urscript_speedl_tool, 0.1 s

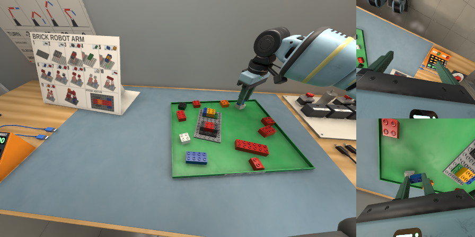R 276 299 411, 0 100 1, -85 0 -53, 30. L -364 43 57, 0 100 0, -100 0 -9, 110. Base. Head -5 45. Camera 363, 0 71 70, 100 0 0

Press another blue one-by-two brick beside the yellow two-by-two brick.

speedl(in_tool([-0.085, 0.251, -0.004, 0.00, -0.03, -1.59]), a=5) # right
rq_move(254) # right
speedl(in_tool([0.000, 0.000, 0.000, 0.00, 0.00, 0.00]), a=5) # left
rq_move(0) # left
set_base([0.000, 0.000, 0.00])
set_head([0.00, 0.00])
